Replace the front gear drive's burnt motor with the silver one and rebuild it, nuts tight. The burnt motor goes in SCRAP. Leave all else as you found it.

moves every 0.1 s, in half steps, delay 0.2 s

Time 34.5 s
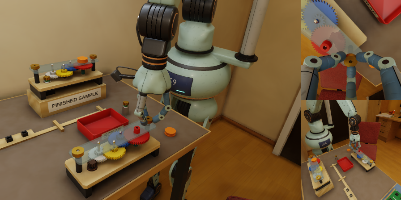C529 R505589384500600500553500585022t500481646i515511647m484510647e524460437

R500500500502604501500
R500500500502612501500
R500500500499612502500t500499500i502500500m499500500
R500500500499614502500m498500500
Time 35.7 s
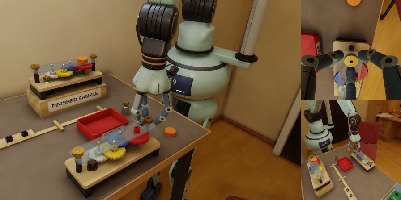C529 R505589384500600500522500402031t500477646i520512647m480512646e524460437

R500500500500612503500
R500500500499614502500
R500500500500614500500
R500500500500614500500
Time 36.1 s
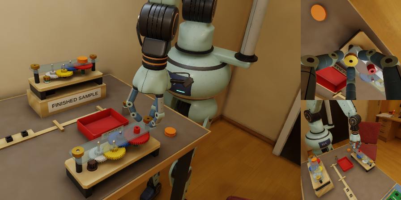C529 R505589384499600500440500420031t500477646i520512647m480512646e524460437

R500502500499612502500
R500500500499614502500
R500500500500614500500
R500500500500614500500
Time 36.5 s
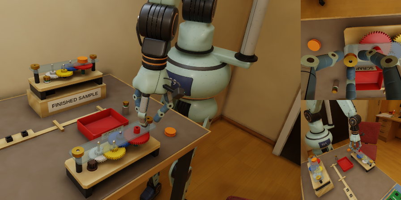C529 R505590384500600500400500492031t500477646i520512647m480512646e524460437

R500500500499614502500
R500500500499614502500
R500500500500606500500
R500500500500568500500
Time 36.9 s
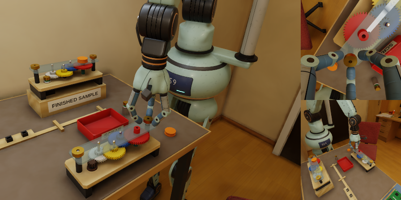C529 R505590384500600500428500570031t500477646i520512647m480512646e524460437

hold
hold
R500500500500500500500
hold
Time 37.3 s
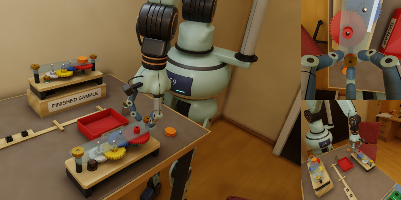C529 R505590384500600500462500593031t500477646i520512647m480512646e523460437

Rt500504500i496497500m504498500
hold
Ri496497500m504498500
R500500500500498500500t500504500i496497500m504497500
R502500501500494500500t500499500i498499500m502499500
R502500501500472500500t500503499i495497498m505497498
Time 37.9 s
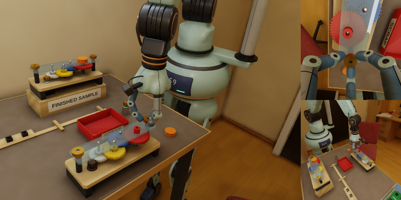C529 R505590384500600500462500592023t500480646i517509647m483510647e523460437

R500500500500446500500t500507496i490494494m510495494
R500500500500418500500t500511495i486492492m513493493
R500500500500396500500
R500498500500388500500m513495494
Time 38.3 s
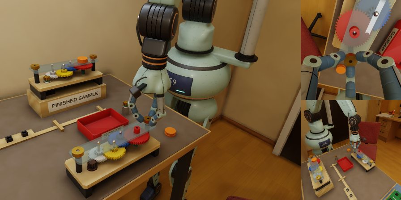C529 R505590384500600500437500578021t500481646i515509646m484508646e524460437

R500498500501386498500i488491493
R500498500501388498500m513496494
R500498500500386500500i488490493
R500498500500388500500
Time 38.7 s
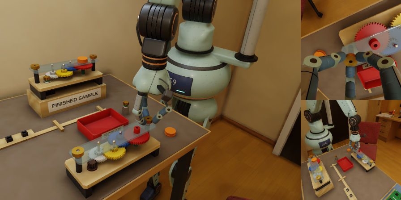C529 R505590384500600500400500505020t500481646i515510646m484507646e524460437

R500498500501388498500
R500500500501384498500
R502500501500386500500
R502498501500386500500
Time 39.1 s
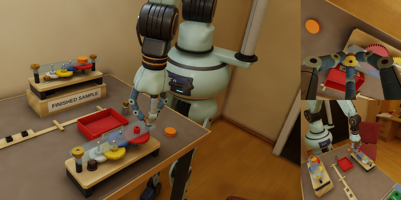C529 R505590384500600500430500429020t500481646i515509646m485508646e524460437

R500498500501388498500i489489493m513496494
R500498500501388498500
R502498501500388500500
R500498503500386500500
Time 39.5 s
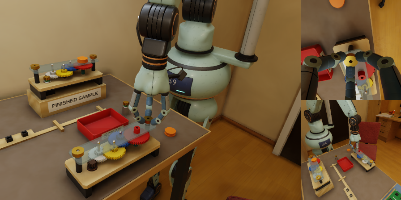C529 R505590383500600500509500400020t500481646i515509646m485508646e524460437

R499498502501386498500
R500498500501386498500
R500498500500384500500
R499498502500386500500
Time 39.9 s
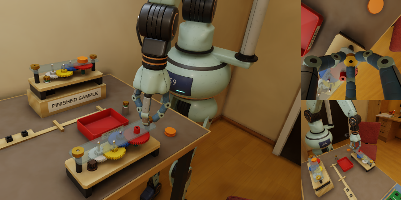C529 R505589383500600500581500441020t500481646i516508646m485509646e524460437

R499500502500386500500
R499500502500386500500
R499498502500388500500
R499498502500388500500
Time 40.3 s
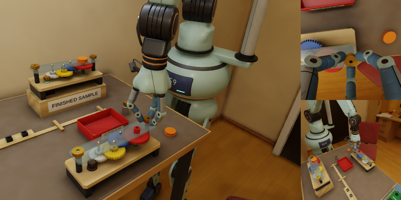C529 R505590384500600500597500523020t500481646i516508646m485509646e524460437

R500498500500392500500
R500498500500434500500
hold
hold
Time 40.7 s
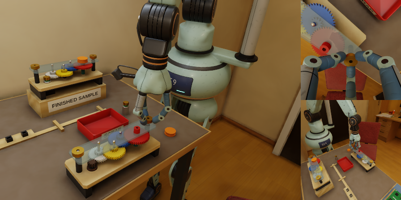C529 R505589384500600500553500585020t500481646i516508646m485509646e524460438

R499500502500500500500
hold
Rt500507497i491493494m510497495
Rt500502499i497497498m503499498
R497498500500506500500t500499500i501501500m499501500
R497498500500528500500t500497500i503501500m497502500
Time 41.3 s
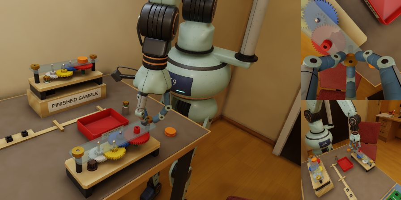C529 R505589384500600500549500587020t500481646i516508646m485509646e524460437

R500500500500556500500i503501500
R500500500500582500500i502501500
R500500500500602500500t500501500i502501500m499500500
R500500500500610500500t500500501i502502500m498501500
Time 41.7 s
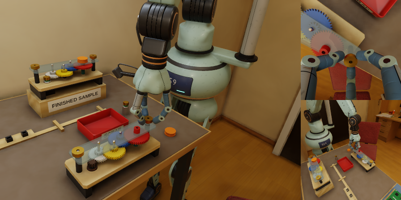C529 R505589384500600500572500569026t500478646i518509646m482511646e524460438

R500500500500610500500
R500500500502610501500t500499500
R500500500502610501500t500499500
R500500500499610502500t500499500
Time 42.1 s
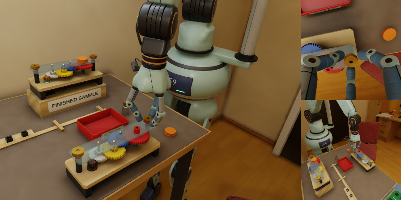C529 R505589384500600500600500494029t500478647i520511646m480512646e523460438

R500500500499612502500
R500500500500612500500t500499500
R500500500500610500500
R500500500500612500500
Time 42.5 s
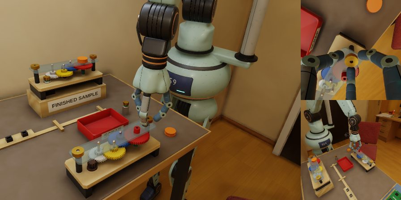C529 R505589384499600500562500422030t500477646i521511646m480512646e524460438

R500500500500610500500
R500500500500612500500
R500500500499610502500
R500500500499612502500
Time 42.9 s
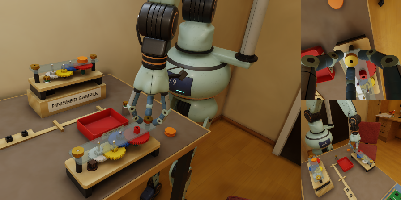C529 R505589384500600500484500401031t500477646i521511646m480512646e524460438

R500500500500612500500
R500500500500612500500
R500500500500612500500
R500500500499612502500
